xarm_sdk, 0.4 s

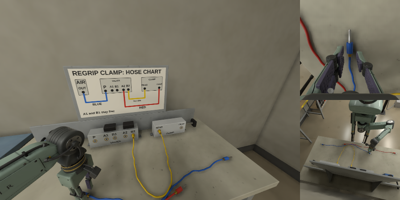R 533 163 39, 0 0 -100, 90 -43 0, 28. Base. Camera 246 -22 499, 91 -22 -36, -24 -97 0
arm.set_servo_cartesian([533.0, 163.0, 38.5, 179.9, -0.1, 64.5])
arm.set_gripper_position(196)
base.move(0.0, 0.0, 0.0)

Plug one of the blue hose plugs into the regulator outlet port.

arm.set_servo_cartesian([532.9, 163.8, 21.0, 179.9, 0.0, 64.8])
